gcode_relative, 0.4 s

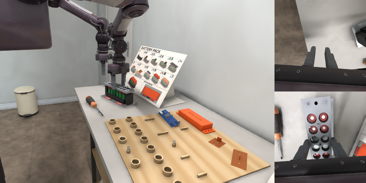R 496 50 82, 0 -1 -100, 100 5 0, 54. L 542 270 104, 0 0 -100, -50 -87 0, 23. Base. Camera -64 -695 389, 64 69 -34, 74 -67 5

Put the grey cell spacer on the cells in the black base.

T1 G91 G1 X-0.1 Y0.2 Z-9.5 A0.0 B0.0 C0.0 S43.6
